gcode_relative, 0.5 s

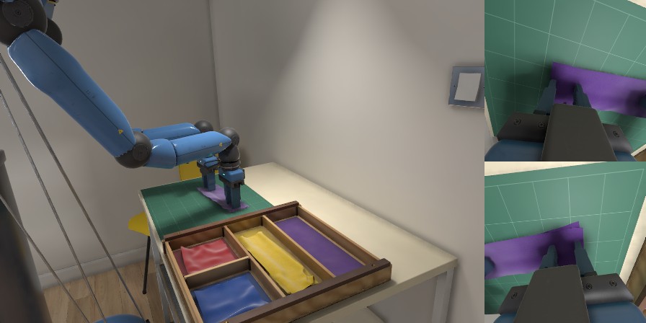R 561 -57 812, 0 1 -100, 9 -100 -1, 36. L 540 132 812, 0 0 -100, 9 -100 0, 36. Base. Camera 195 -1021 1286, 37 88 -31, 91 -41 -7

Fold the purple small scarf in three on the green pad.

T1 G91 G1 X0.1 Y0.0 Z-6.8
T2 G91 G1 X0.3 Y0.0 Z-5.8
